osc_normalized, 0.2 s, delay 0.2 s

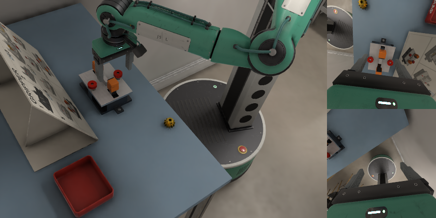R 494 -80 217, 0 0 -100, 0 -100 0, 110. L 569 264 145, 0 1 -100, 93 37 0, 82. Base. Camera 692 951 889, -24 -57 -79, -96 24 12

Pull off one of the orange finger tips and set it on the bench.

[0.000, 0.000, 0.000, 0.000, 0.000, 0.000, -1.00, 0.002, 0.000, -0.123, -0.005, -0.011, 0.001, 0.28, 0.000, 0.000, 0.000]
